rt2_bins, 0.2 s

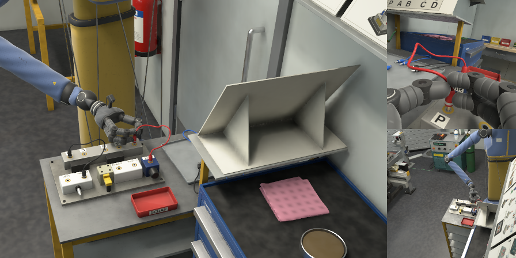R 719 -347 86, 98 19 -8, 20 -98 8, 0, tips 0 -13 159, 15 3 161, -15 12 161. Base. Camera 1937 -1088 1116, -63 52 -57, 60 80 6

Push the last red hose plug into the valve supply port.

0 127 128 123 128 128 128 255 128 129 127 128 127 128 128 128 128 128 128 128
